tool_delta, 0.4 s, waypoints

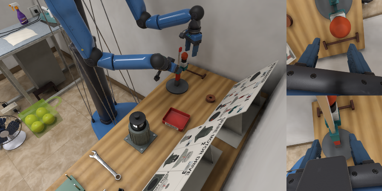R 137 681 852, 49 67 56, 76 0 -65, 63. L 238 627 936, -2 100 -2, -40 1 91, 60. Base. Camera 855, -6 72 69, 100 8 0

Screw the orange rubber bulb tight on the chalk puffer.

R476491444495500505513 L452472482500498500517 B500500500
